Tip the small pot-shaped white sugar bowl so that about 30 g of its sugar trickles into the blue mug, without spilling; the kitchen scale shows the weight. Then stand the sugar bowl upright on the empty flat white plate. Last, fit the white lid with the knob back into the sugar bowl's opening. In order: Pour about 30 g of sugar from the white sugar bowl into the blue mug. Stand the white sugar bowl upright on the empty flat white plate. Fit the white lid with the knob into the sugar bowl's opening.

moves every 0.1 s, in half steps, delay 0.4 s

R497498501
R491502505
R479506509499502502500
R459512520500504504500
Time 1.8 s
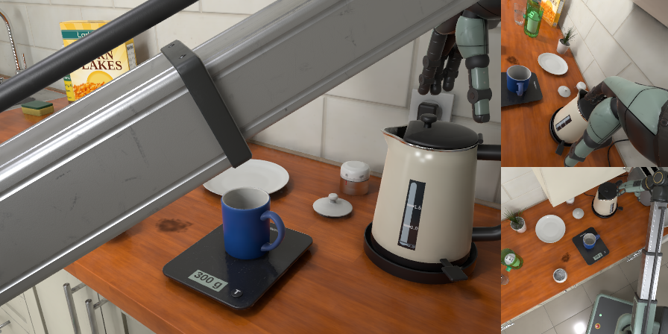C525 R557538371500600500489500599096t515488623i521606624m504606625r487607622e542498337

R436520529501506509500
R412530539502508512500
R391536548500510515500
R379542551502512516500
R373544555501512518500
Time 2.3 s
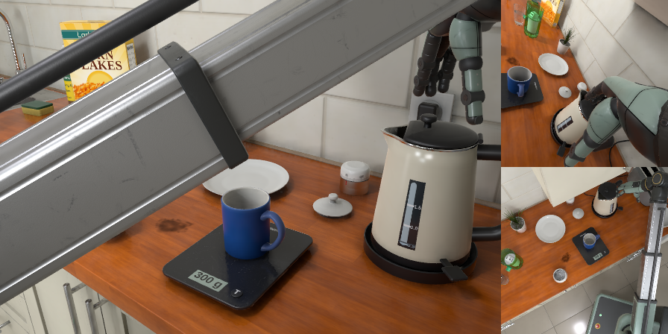C525 R552540373498600500491500600096t515488623i521606624m504606625r487607622e538500338

R371544554501512518500
R370544556501512518500
R370544556501512518500
R370546556501512518500
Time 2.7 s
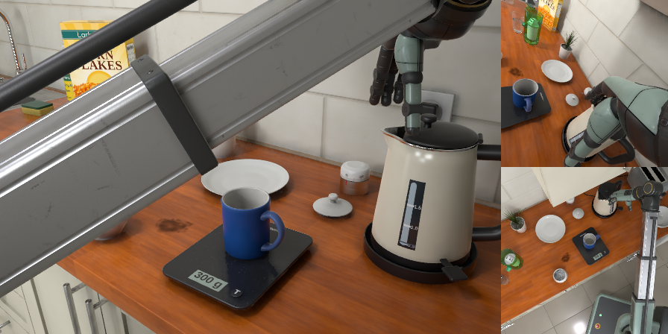C525 R537545379491600501496499600096t515488623i521606624m504606625r487607622e523507343

R370546556501512518500
R371546554502512516500
R371546554501512518500
R371546554502512516500
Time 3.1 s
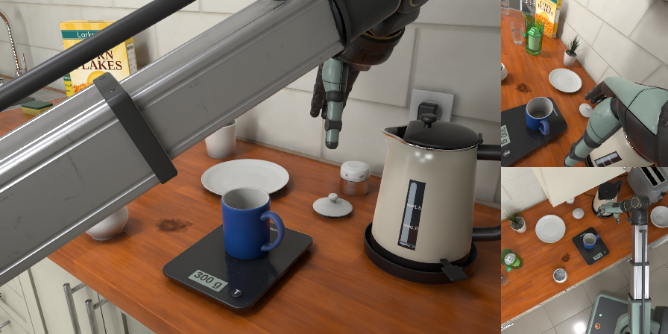C525 R515553389481598503503498600096t515488623i521606624m504606625r487607622e507514349

R371546554501510518500
R371548554502512516500
R371548554501512518500
R372550552502512516500
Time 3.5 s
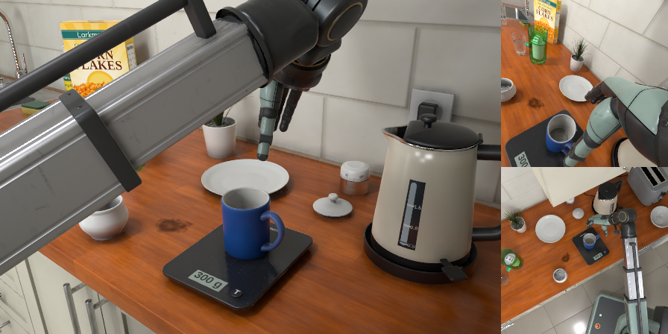C525 R497559396473596504509498600096t515488623i521606624m504606625r487607622e490523355

R372552552502510516500
R372554551502510516500
R372556551502510516500
R373558549502510516500
